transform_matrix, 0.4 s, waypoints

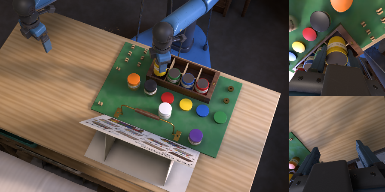R 602 -302 233, 0 0 -100, -20 -98 0, 94. L 411 134 130, 1 0 -100, -73 -69 -1, 49. Base. Camera 1191 489 1614, -38 -21 -90, -48 88 0
right matrix: 0.979 -0.205 0.001 0.602 -0.205 -0.979 -0.003 -0.302 0.002 0.003 -1.000 0.233; gripper: 0.094
left matrix: 0.688 -0.726 0.007 0.411 -0.726 -0.688 0.000 0.134 0.005 -0.005 -1.000 0.130; gripper: 0.049
base: 0.000 0.000 0.000

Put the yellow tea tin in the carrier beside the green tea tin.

right matrix: 0.979 -0.205 0.001 0.602 -0.205 -0.979 -0.004 -0.302 0.001 0.003 -1.000 0.233
left matrix: 0.688 -0.726 0.007 0.413 -0.726 -0.688 0.000 0.135 0.005 -0.005 -1.000 0.111; gripper: 0.039
